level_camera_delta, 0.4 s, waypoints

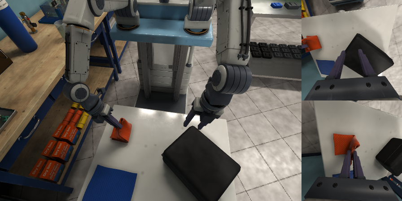R -165 600 295, 38 92 -7, 91 -39 -16, 7. L 136 498 245, -16 99 2, 97 16 -16, 42. Camera 1533, -3 81 58, 100 3 0

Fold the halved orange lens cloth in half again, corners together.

R475520505498500487498 L500500500500501500500
